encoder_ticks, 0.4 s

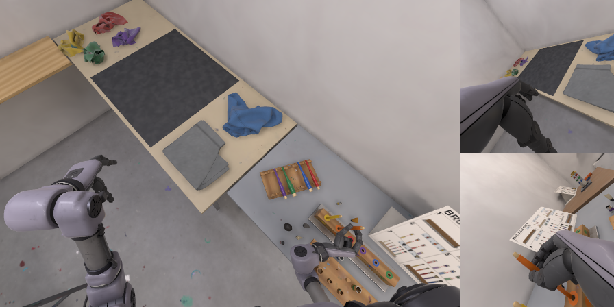R joints -40 3 80 -91 -88 -131, 113 -456 936, 65 -76 0, -76 -65 3, 7, tips 15 36 124, 22 59 125, 5 58 125, -11 38 58, -28 40 51. L joints 7 16 135 14 -103 12, 440 311 1122, 0 0 -100, -100 0 0, 96, tips 15 12 123, 26 -105 124, 5 -106 125, -16 -106 122, -40 -102 103. Torso joints 597. Base. Head -14 68. Camera 216 -13 1685, 37 -9 -93, -23 -97 0
1594,2081,2953,1017,1050,556,7,15,36,124,22,59,125,5,58,125,-11,38,58,-28,40,51,2123,2235,3582,2213,877,2182,96,15,12,123,26,-105,124,5,-106,125,-16,-106,122,-40,-102,103,597,0,0,2048,1894,2819

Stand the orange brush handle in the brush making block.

1602,2082,2933,1012,1044,565,0,17,54,118,21,49,122,5,51,121,-12,38,58,-28,41,51,2122,2235,3582,2213,877,2182,96,15,12,123,26,-105,124,5,-106,125,-16,-106,122,-40,-102,103,597,0,0,2048,1894,2819
